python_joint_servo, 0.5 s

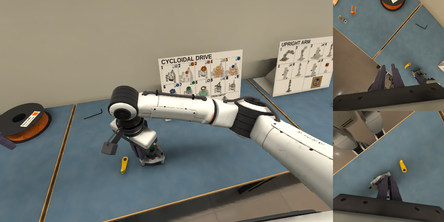R joints 65 4 -77 94 66 -101 124, 379 48 93, 0 0 -100, 64 77 0, 7. L joints 110 73 -84 124 -70 107 -70, 330 311 305, 0 0 -100, 82 -58 0, 21. Torso joints 384. Base. Head -9 48. Camera 148 -12 571, 66 -10 -74, -15 -99 0
right.servo_j([1.137, 0.076, -1.353, 1.643, 1.147, -1.765, 2.169])
right.gripper.move(0.007)
left.servo_j([1.922, 1.277, -1.461, 2.172, -1.218, 1.875, -1.230])
left.gripper.move(0.021)
torso.move(0.384)
base.move(0.000, 0.000, 0.000)
head.move(-0.149, 0.839)

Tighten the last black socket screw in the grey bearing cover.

right.servo_j([1.103, 0.075, -1.322, 1.645, 1.112, -1.791, 2.822])
right.gripper.move(0.005)
left.servo_j([1.921, 1.276, -1.462, 2.172, -1.219, 1.874, -1.230])
head.move(-0.151, 0.838)
